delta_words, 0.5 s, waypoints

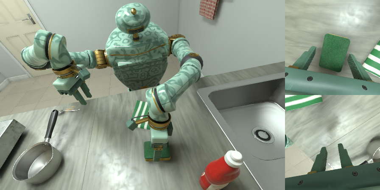R -272 325 350, 1 100 0, -26 0 -97, 28. L -18 459 202, -16 97 -18, -2 18 98, 79. Camera 1312, -10 69 72, 99 14 0

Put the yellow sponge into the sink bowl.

R right 0 L left 1 down 27 tipaway 0 close 1
